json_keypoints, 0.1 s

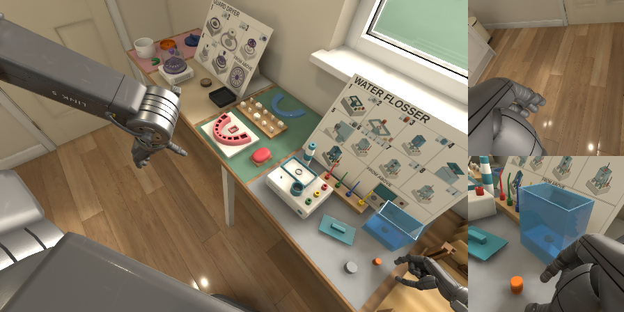R 386 -318 43, -1 58 -82, 100 2 0, 16, tips 13 20 105, 13 59 105, 5 36 63, -8 34 56, -18 33 50. L 370 304 249, 31 -18 -93, 21 -94 25, 81, tips 13 10 103, 18 -89 104, 3 -89 105, -11 -90 102, -24 -88 86. Base. Camera 121 27 684, 56 22 -80, 37 -93 0
{"right": {"points": [387.6, -386.9, 141.4, 368.3, -318.1, 43.3, 403.9, -317.3, 43.3], "thumb": [12.7, 19.5, 104.6], "index": [13.0, 59.2, 105.5], "middle": [5.0, 36.3, 62.6], "ring": [-8.5, 34.0, 55.6], "little": [-18.3, 32.9, 50.1]}, "left": {"points": [332.7, 325.6, 360.8, 380.6, 256.7, 261.4, 359.2, 351.7, 236.1], "thumb": [12.6, 10.3, 103.3], "index": [17.8, -89.0, 104.3], "middle": [3.3, -89.5, 105.3], "ring": [-10.6, -90.1, 102.1], "little": [-23.6, -87.9, 85.7]}, "base": [0.0, 0.0, 0.000]}

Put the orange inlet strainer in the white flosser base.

{"right": {"points": [400.7, -363.7, 124.8, 381.2, -295.1, 26.7, 417.3, -294.3, 26.7], "thumb": [12.6, 19.0, 104.9], "index": [13.1, 59.3, 105.6], "middle": [5.0, 36.2, 62.7], "ring": [-8.5, 34.0, 56.0], "little": [-17.2, 32.7, 49.6]}, "left": {"points": [332.8, 325.8, 360.6, 380.8, 256.8, 261.3, 359.4, 351.8, 235.9]}, "base": [0.0, 0.1, 0.000]}
